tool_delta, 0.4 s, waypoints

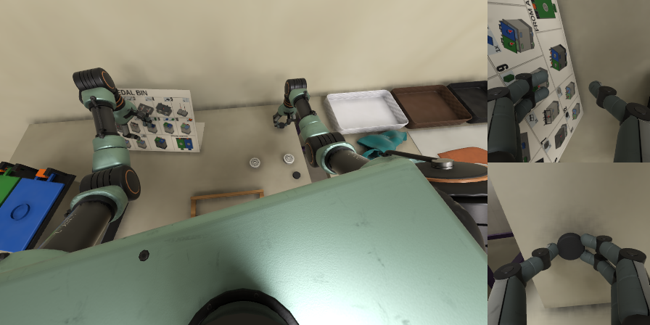R 209 709 551, 0 100 1, -100 0 -1, 26, tips 0 -21 145, 12 22 146, -12 21 147. L -430 569 408, 0 100 0, -32 0 -95, 51, tips 0 35 146, 12 -34 147, -12 -33 147. Base. Camera 749, 0 91 42, 100 0 0

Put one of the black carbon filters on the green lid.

R499499482500500500485t500512496i500491497m500490497 L500500500500500500501t500500500i500501500m500500500 B500500500
